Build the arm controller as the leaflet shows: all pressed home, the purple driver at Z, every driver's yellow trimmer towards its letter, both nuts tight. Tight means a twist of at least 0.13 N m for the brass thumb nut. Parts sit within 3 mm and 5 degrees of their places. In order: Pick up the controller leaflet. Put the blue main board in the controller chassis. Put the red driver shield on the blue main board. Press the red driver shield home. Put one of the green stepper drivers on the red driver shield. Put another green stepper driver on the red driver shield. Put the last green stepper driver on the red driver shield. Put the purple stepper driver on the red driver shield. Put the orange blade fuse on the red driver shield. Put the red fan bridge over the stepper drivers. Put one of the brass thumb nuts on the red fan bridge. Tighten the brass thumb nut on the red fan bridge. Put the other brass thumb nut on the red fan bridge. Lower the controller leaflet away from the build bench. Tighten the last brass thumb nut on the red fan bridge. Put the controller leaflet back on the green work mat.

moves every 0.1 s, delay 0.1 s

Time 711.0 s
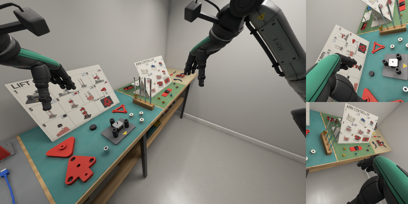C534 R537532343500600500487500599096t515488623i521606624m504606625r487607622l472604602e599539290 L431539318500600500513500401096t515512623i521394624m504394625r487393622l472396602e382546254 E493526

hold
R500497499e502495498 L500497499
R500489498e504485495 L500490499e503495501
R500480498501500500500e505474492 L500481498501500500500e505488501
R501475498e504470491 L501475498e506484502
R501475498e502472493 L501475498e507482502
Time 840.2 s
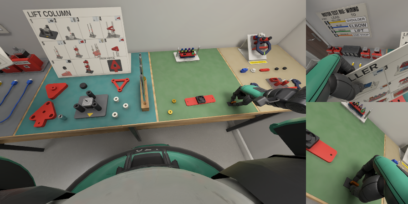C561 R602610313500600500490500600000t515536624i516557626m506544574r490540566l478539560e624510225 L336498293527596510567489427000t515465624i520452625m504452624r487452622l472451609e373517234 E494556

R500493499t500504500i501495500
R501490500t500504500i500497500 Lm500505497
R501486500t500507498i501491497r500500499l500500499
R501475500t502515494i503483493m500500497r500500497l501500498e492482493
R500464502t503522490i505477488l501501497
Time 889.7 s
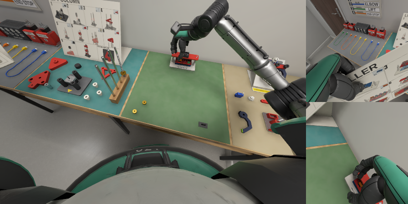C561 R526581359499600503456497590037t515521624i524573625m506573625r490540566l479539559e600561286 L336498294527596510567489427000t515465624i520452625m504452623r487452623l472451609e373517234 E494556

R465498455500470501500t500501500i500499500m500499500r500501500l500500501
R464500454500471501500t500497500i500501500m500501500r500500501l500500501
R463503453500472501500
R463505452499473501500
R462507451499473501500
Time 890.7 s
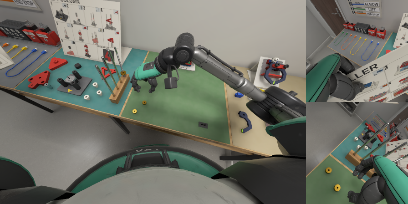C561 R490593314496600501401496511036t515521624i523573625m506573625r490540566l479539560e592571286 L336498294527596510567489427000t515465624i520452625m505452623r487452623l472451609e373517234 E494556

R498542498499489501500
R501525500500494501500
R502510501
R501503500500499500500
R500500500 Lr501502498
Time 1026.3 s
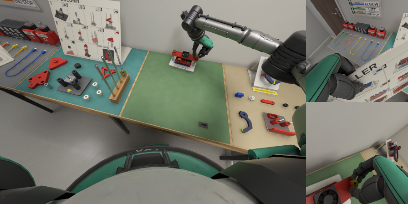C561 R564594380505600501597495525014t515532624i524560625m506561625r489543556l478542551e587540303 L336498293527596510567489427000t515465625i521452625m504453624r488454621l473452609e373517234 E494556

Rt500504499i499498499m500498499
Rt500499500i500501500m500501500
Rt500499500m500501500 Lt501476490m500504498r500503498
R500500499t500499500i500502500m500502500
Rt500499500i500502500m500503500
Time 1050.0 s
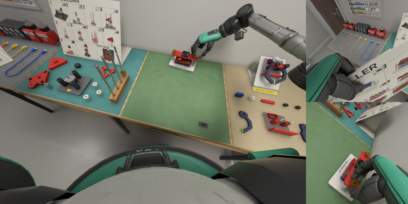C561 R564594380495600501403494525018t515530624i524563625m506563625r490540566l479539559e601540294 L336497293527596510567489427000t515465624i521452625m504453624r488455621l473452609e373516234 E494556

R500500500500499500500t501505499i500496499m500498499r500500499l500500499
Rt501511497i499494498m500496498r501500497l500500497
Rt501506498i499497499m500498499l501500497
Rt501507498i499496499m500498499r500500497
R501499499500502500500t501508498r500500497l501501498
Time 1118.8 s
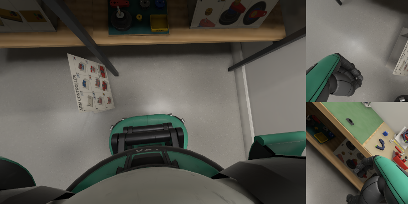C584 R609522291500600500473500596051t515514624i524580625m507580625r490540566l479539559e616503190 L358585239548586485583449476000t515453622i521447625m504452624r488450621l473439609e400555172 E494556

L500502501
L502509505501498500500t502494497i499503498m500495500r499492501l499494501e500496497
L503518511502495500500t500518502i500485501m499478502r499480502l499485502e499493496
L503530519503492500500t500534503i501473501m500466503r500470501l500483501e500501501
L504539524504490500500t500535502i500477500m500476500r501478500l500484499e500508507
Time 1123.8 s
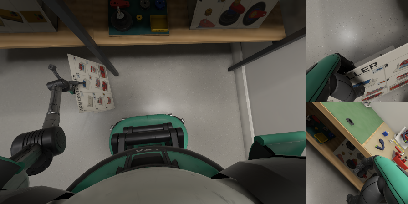C584 R609523291500600500473500596051t515514624i524580625m507580625r490540566l479539559e616503190 L380687300540583538584450522009t515468624i521443626m504447625r488443622l472440609e417587225 E494556

Lt500495500i500506500r500505500l501506500
Lt500495500i500505500m500499500r500505500l501505500
Lt500495500
hold
Lt501490496i500507497m500505498r500502499l500504500
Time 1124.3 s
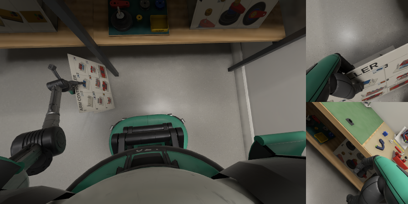C584 R609523291500600500473500596051t515514624i524580625m507580625r490540566l479539559e616503190 L380687300540583538584450522001t515463625i521448626m504447626r488448622l473447609e417587225 E494556

Lt502482492i499512495m500507497r500503498
Lt503475489i499515493m500508496r501504498l500503499
Lm501507497l501502499
Ll501502499
Lm501505498r500501499l500501500
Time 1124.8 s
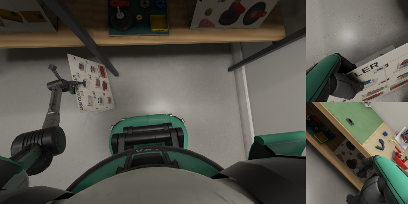C584 R609523291500600500473500596051t515514624i524580625m507580625r490540566l479539559e616503190 L380687300540583538584450522000t517463624i527451625m505450625r488450621l473450609e417587225 E494556

hold
L500498500t501474489i493513494l501501500
L500496500
L499493499i492514493l501502499
L498489498e495499489
L498487497
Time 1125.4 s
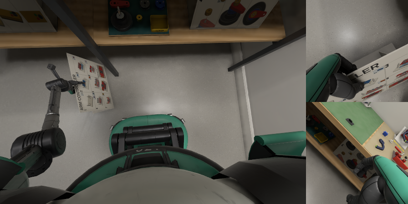C584 R609523291500600500473500596051t515514624i524580625m507580625r490540566l479539559e616503190 L380685299540584538584450522000t515462624i523450625m505450625r488449621l474451609e417587222 E494556

L497483495
L495480490500502500500
L491479482500505500500t504475489i497515493m500506497r500501500l501500500
L488480476500507499500
L486480473500508499500
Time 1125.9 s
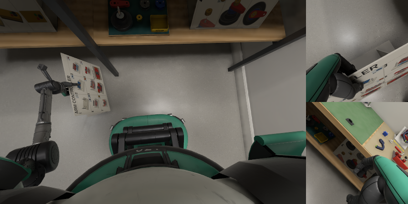C584 R609523291500600500473500596051t515514624i524580625m507580625r490540566l479539559e616503190 L376675292542584535585450517000t515462624i519450625m505449625r488449621l474451609e413585210 E494556

L486480472501509499500i500513494l499500500
L486479470501509500500
L486477469500508500500
L487473468500507499500
L489469469500507499500
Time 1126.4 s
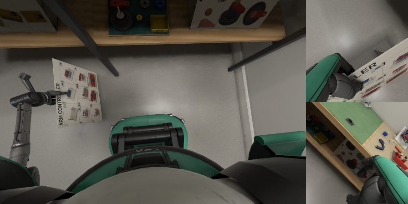C584 R609523291500600500473500596051t515514624i524580625m507580625r490540566l479539559e616503190 L369663275547584529587450504000t515462624i517449625m505449625r488450621l473451609e407577193 E494556

L491466470500507500500
L493465471500506499500e492475469
L493463470500506499500
L493462471500506499500
L492461472500506499500
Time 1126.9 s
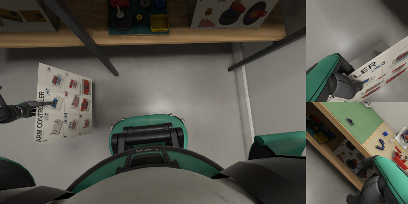C584 R609522291500600500473500596051t515514624i524580625m507580625r490540566l479539559e616503190 L365643259550584523587450494000t515462624i517449625m505449625r488450621l473451609e404564175 E494556

L492460475500506499500
L493457478500505499500
L494456481500505500500
L494455484500505499500
L494455487500504499500
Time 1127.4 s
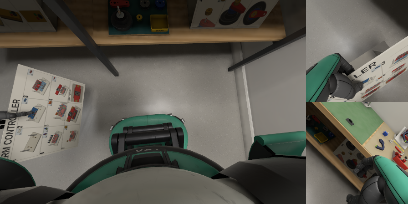C584 R609522291500600500474500596051t515514624i524580625m507580625r490540566l479539559e616503190 L361620247552584518586450485000t515462624i517449625m505449625r488450621l473451609e406553165 E494556

L493455488500504499500t503476489i503515494m500507496r500501500
L493455488500504499500
L493454487500504499500e498483493
L493456487500504499500t500476489i494513494m500506497r500502499e498485494
L495466490500503499500
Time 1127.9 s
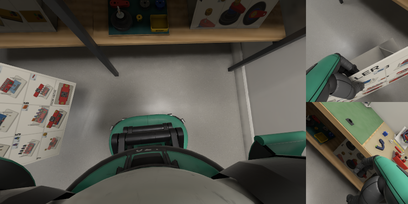C584 R609522291500600500474500596051t515514624i524580625m507580625r490540566l479539559e616503190 L358595240553584514584450479000t517463624i526451625m504450625r487449621l473451609e406545160 E494556

L497479493500502500500
L498489497
hold
Lt501475489i495514493
L500500500500500499500
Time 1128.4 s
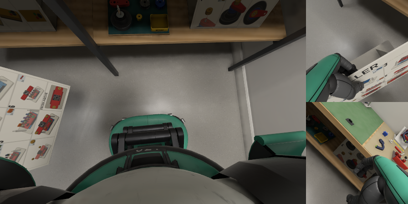C584 R609522291500600500474500596051t515514624i524580625m507580625r490540566l479539559e616502190 L357590238553584513584450477000t515462624i521449625m503450625r487450621l473451609e406543160 E494556

hold
R500499500 L500498499i503513495r501502499
R500496499e501496499 L500495499e500499500
R500492499e502492498 L501491500e499498500
R500488498501500500500e503487497 L500487500t501477490i500515494r500500501e499495500
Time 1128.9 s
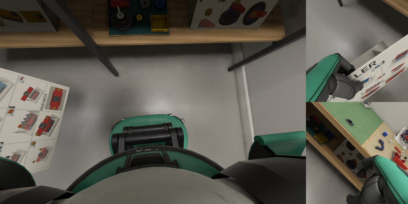C584 R609522292500600500473500596051t515514624i524580625m507580625r490540566l479539559e617503191 L357590239554583513584450477000t515462624i520448626m503450625r488451620l473451609e406545161 E494556

R500485498e504483497 L500484500e498492499
R501481499e505478497 L500480500500500500500r500502499e498487499
R501478499e506476498 L500478500e497485498
R500475499e506475498 L500474500500500500500e497484499
R500475500501500500500e506475499 L500474500e497484499
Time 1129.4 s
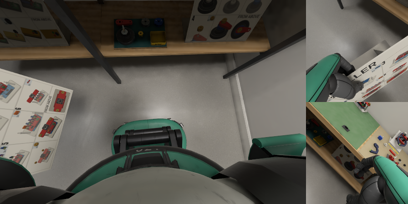C579 R608526298500600501473499596051t515514624i524580625m507580625r490540566l479539559e619506197 L357594245554583514584450477000t515462624i520449626m503450625r488452620l473451609e405554166 E494556

R500478500e505475498 L500477500e497483498
R500480500e505476498 L500480500e498483498
R500480500e505476498 L500480500500500500500e498483498
R500479500e505476498 L500478500e498482498
R501479499e505476499 L500478499e498482499
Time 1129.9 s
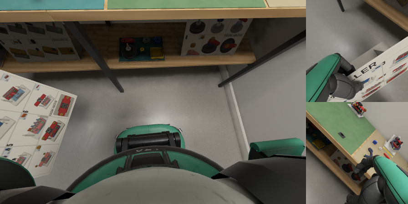C574 R607530306500600502473498596051t515514624i524580625m507580625r490540566l479539559e621509204 L356598252553583515584450477000t515462624i520449626m503450625r488451621l473451609e403561173 E494556

R501479500e505475499 L500478500e498481499
R500480500e504474498 L500479500e498480499
R500480500e504475499 L500478500e498480499
R500479500e504475499 L500477500e498481499
R500479500e504476499 L500478500e498481499
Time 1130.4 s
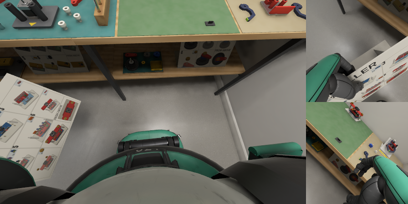C570 R607535314500600501472498596051t515514624i524580625m507580625r490540566l479539559e623512211 L355603259553583515584450478000t515462624i520449626m503450625r488451621l473451609e401566180 E494556

R500479500e504477500 L500478500e498481499
R500480500e503477500 L500478500e499482500
R500481500e503477500 L500480500e499482500
R500480500e503477500 L500479500e499481500
R500478500e503476500 L500478500e499481500
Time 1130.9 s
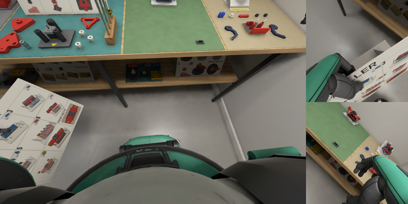C566 R606539321500600501472498596051t515514624i524580625m507580625r490540566l479539559e625514217 L355607266553583515584450478000t515462624i520449626m503450625r488451621l473451609e400571186 E494556

R500478500500500500500e503477501 L500477500e499481500
R501479500e503478501 L500478499e499481500
R501480500e503478501 L500478499t500477490r500502499e499481500
R500481500e502477501 L500479500e499481501
R500479500e502477501 L500478500e499481501
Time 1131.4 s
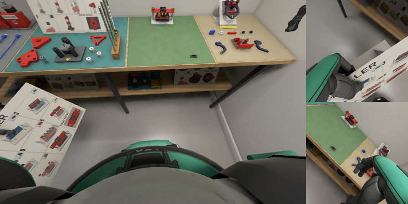C563 R605541327500600501472499596051t515514624i524580625m507580625r490540566l479539559e626516223 L354609271553583515584450478000t515462624i520449626m503450625r488451620l473451609e399575192 E494556

R500479501500500500500e502477502 L500478500e499482501
R500480501e502479502 L500479500e499483502
R500481500e502480501 L500480500499500500500e500483502
R500479500500500500500e502478501 L500478500e500482502
R501479500e501477501 L501478500e500482502
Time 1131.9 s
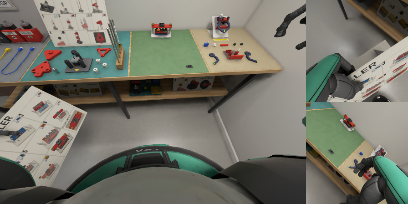C560 R605543332499600501472499596051t515514624i524580625m507580625r490540566l479539559e626517229 L353611276553583514584450478000t515462624i520449626m503450625r487451620l473451609e399578197 E494556

R501482500e501478500 L500481499e501484502
R500486500499500500500e501479500 L500484500e502485502
R500490501e501481500 L500488500e502488503
R500493501e500487499 L500493500e503494503
Le502500503
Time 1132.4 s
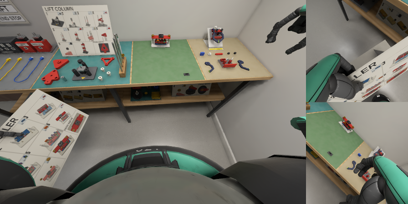C558 R604547335499600500472500596051t515514624i524580625m507580625r490540566l479539559e626517232 L353614279553583514584450478000t515462624i520449626m503450625r487451620l473451609e400582201 E494556

hold
hold
hold
hold
L507496501499504500500t499477491r501503499
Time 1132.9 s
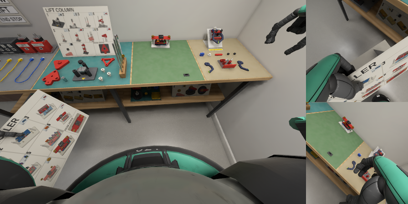C558 R604546335500600500472500596051t515514624i524580625m507580625r490540566l479539559e626517232 L353614279553584514584450478000t515462624i520449626m503450625r487451620l473451609e400582201 E494556

L516495504499508499500
L524494507499512499500
L530493509499516500500
L533492510499518500500
L534492510499518499500
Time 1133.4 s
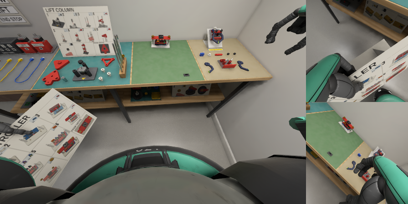C558 R604546335500600500472500596051t515514624i524580625m507580625r490540566l479539559e626517232 L367612282555584499576450460000t515462624i520449626m503450625r488452621l473451609e400581201 E494556

L534492512499518499500
L535491514499517499500
L536491515499517499500
L536490516500518499500
L537490518499518499500
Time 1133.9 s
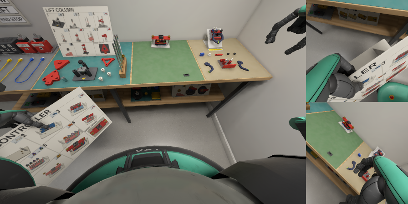C558 R604546335500600500472500596051t515514624i524580625m507580625r490540566l479539559e626517232 L386607289552583479559448438000t515462624i520449626m503450625r488452621l473451609e396580205 E494556

L538489522499517499500e479486517
L540488526499517499500e473478522
L541487527499517499500e475480530
L542486529500517499500
L543485530500517499500
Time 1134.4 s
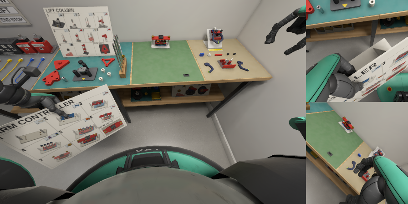C558 R604546335500600500472500596051t515514624i524580625m507580625r490540566l479539559e626517232 L408602302542582462535446423000t515462624i520449626m503450625r488452621l473451609e385572220 E494556

L544482529499517499500
L545479527499516499500e496490551
L546473524500513499500e499488550
L546469521500509499500e501484549
L547465518501505499500e504480547
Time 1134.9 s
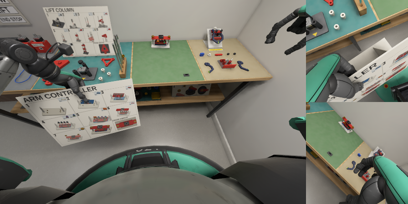C558 R604546335500600500472500596051t515514624i524580625m507580625r490540566l479539559e626517232 L432590314530581450513445418000t515462624i520449626m503450625r488452621l473451609e382565247 E494556

L547462515501503499500t499477490r500504498e507477546
L547460513e509473545
L546460511500501499500e511469543
L545459510500501499500e514465541
L545460509500501499500e518465539
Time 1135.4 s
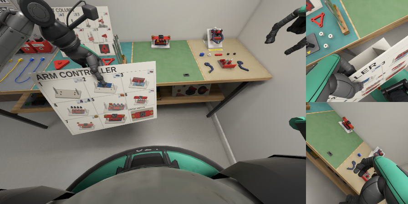C558 R604546335500600500472500596051t515514624i524580625m507580625r490540566l479539559e626517232 L457570321528581449509445417000t514462624i520449626m503450625r487452621l473451609e388550270 E494556

L546461510500502499500e523466538
L547463513e529465537
L547466518e535468535
L547470522e540467532
L547475527e542470527
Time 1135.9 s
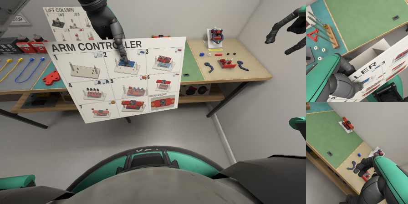C558 R604546335500600500472500596051t515514624i524580625m507580625r490540566l479539559e626517232 L482551329527581448507445417000t514462624i520449626m503450625r487452620l473451609e405531290 E494556

L544478529
R500500500 L533483523
L522489515m501505498
L510494507
hold
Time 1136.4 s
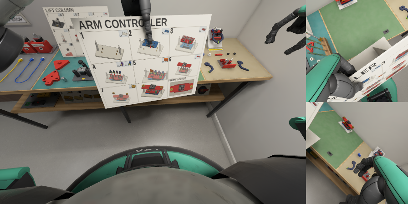C558 R604546335499600500472500596051t515514624i524580625m507580625r490540566l479539559e626517231 L498544340527581448507445417000t514462624i520449626m504450625r487452621l473451609e421523298 E494556

L498499500500500500500
hold
hold
B500499500
B505492499
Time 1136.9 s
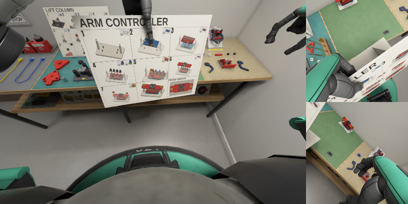C558 R604546335500600500472500596051t515514624i524580625m507580625r490540566l479539559e626517232 L498544340527581449507445417000t514462624i520449626m504450625r487452620l473451609e422523298 E494556

B513480498
R504502503500500500500 B521468497
R507505506 B526460497
B527457497
B525460496
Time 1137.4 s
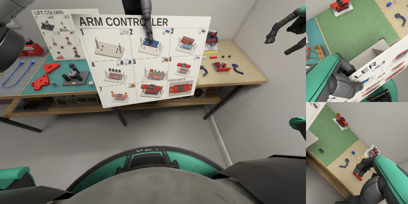C558 R604547335500600500472500596051t515514624i524580625m507580625r490540566l479539559e625517231 L497544340527581448507445417000t514462624i520449626m504450625r487452620l473451609e421523297 E494556

B520469497
B512482499
L493497495 B505494500
B505499500
B510499500
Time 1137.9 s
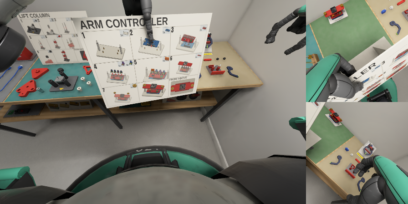C558 R604546335500600500472500596051t515514624i524580625m507580625r490540566l479539559e626517232 L498544340527581449507445417000t514462624i520449626m504450626r487452620l473451609e422523298 E494556

B516499500
B521499500
B526498500
B530498500
B533498500
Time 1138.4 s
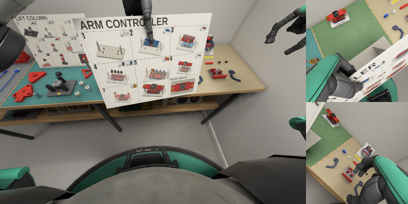C558 R604547335500600500472500596051t515514624i524580625m507580625r490540566l479539559e626517231 L498544340527581449507445417000t514462624i520449626m504450626r487453620l473451609e421523298 E494556

B536498500
B539498500
B541497500
B541497500
B541497500
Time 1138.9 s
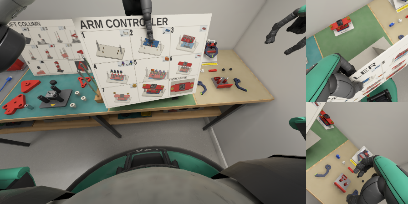C558 R604546335500600500472500596051t515514624i524580625m507580625r490540566l479539559e626517231 L498544340527581449507445417000t514462624i520449626m504450626r487453620l473451609e422523297 E494556

B540497500
B537497500
B534498500
B532498500
B528498500
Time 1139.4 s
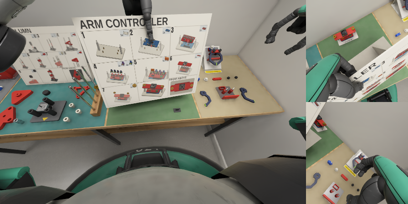C558 R604546335500600500472500596051t515514624i524580625m507580625r490540566l479539559e626517231 L498544340527581449507445417000t514462624i520449626m504450626r487453620l473451609e422523298 E494556

B523498500
B518499500
B513499500
B507500500
hold
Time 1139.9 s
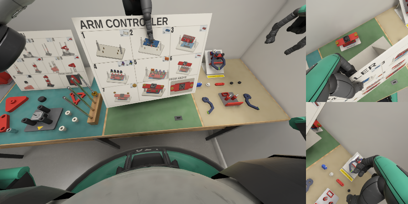C558 R604547335500600500472500596051t515514624i524580625m507580625r490540566l479539559e626517231 L498544340527581448507445417000t514462624i520449626m504450626r487453620l473451609e422523297 E494556

hold
hold
hold
hold
hold
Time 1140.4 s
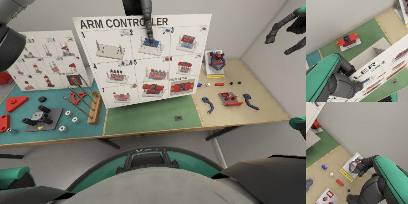C558 R604546335500600500472500596051t515514624i524580625m507580625r490540566l479539559e626517231 L498544340527581449507445417000t514462624i520449626m504450626r487453620l473451609e422523298 E494556

hold
hold
L500504501500501500500
L501510504500502499500
L501516508500503499500t500477490i500513494r501504498
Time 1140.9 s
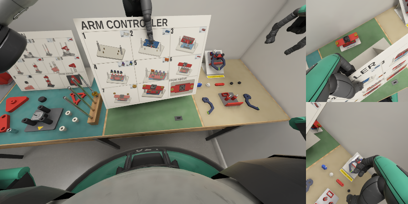C558 R604546335500600500472500596051t515514624i524580625m507580625r490540566l479539559e626517232 L498546341527581448506445417000t514462624i520449626m504450626r487453620l473451609e422525298 E494556

L501520510500504498500
L501523510500504498500
L501523511500504498500
L501523511500504498500
L502521511501504498500
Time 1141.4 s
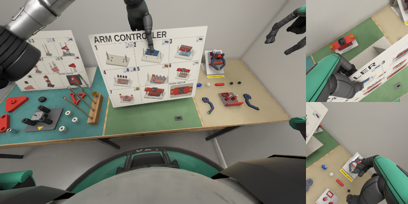C558 R604546335500600500472500596051t515514624i524580625m507580625r490540566l479539559e626517232 L498559347526580446497445417000t515462624i522449626m504450626r487453620l473451609e423531298 E494556

L502516508501503499500
L502509504500502499500
L501504501
hold
hold
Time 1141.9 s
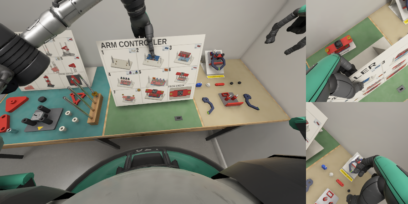C558 R604546335500600500472500596051t515514624i524580625m507580625r490540566l479539559e626517231 L499564349525580446493445417000t515462624i522449626m504450626r487453620l473451609e424534299 E494556

hold
L499500502
L499502503500501501500
L500504503
L500503503
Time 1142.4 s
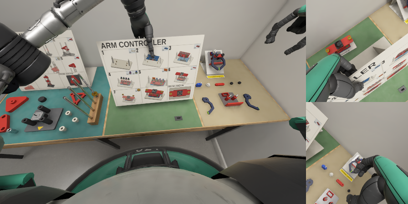C558 R604546335500600500472500596051t515514624i524580625m507580625r490540566l479539559e626517231 L499565350524580446493445416000t515462624i522449626m504450626r487453620l473451609e425534299 E494556

L500503502
L500503502
L500504503
L500504503500500501500
L500504502
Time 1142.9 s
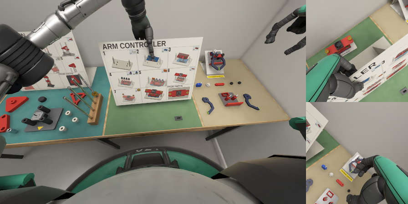C558 R604546335500600500472500596051t515514624i524580625m507580625r490540566l479539559e626517231 L499568352523581445494445417000t515462624i522448626m504450626r487453620l473451609e426535299 E494556

L500504502
L500504501
L500504500
L499504499
L499504499
